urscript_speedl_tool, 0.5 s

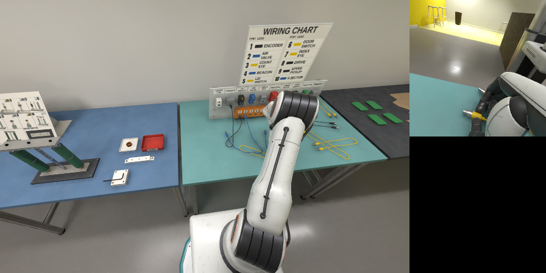R 473 746 497, 37 93 -1, -5 1 -100, 1, tips 25 49 155, 26 81 157, 9 61 105, -14 57 94, -30 56 84. Base. Head -8 49. Camera 1594, 0 75 66, 100 0 0

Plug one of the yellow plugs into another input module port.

speedl(in_tool([0.000, 0.000, 0.000, 0.00, 0.00, 0.00]), a=5)
rq_move(255)
set_thumb([0.000, 0.007, -0.004])
set_index([0.002, -0.005, -0.005])
set_middle([0.001, 0.000, -0.016])
set_ring([0.000, 0.001, -0.013])
set_little([0.001, 0.002, -0.013])
set_base([0.000, 0.000, 0.000])
set_head([0.00, 0.00])
